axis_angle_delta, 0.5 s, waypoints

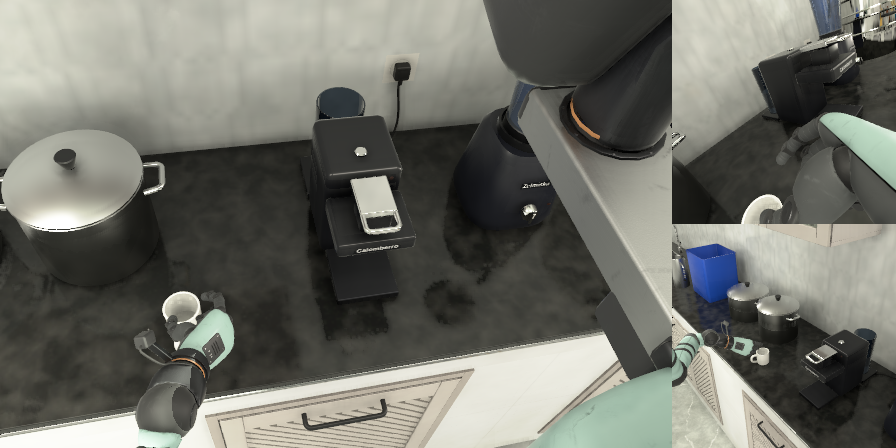R 518 272 158, 73 34 -59, 42 -91 0, 31, tips 15 14 124, 23 78 125, 5 44 74, -11 40 66, -27 38 59. Camera 27 184 1026, 58 -17 -80, -20 -98 7

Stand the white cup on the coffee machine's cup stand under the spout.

position: 0.0 0.0 -5.9; rotation: 0.06 -0.42 0.91 0.1; gripper: 3.1; thumb: 0.0 0.0 0.0; index: 0.0 0.0 0.0; middle: 0.0 0.0 0.0; ring: 0.0 0.0 0.0; little: 0.0 0.0 0.0
